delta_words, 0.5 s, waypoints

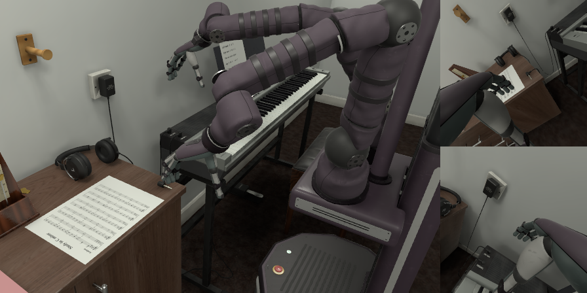R -98 412 1197, 0 100 0, -86 0 51, 114, tips 15 -24 137, 21 109 141, 4 109 141, -13 110 136, -28 111 118. L -30 513 716, 0 100 0, 86 0 -52, 114, tips 15 24 137, 21 -109 141, 4 -109 140, -13 -110 136, -28 -111 118. Camera 1409, 3 49 87, 100 -5 0

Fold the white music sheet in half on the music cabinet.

R right 0 close 78t554637448i506544476m500557479r495545481l487523481 L right 0
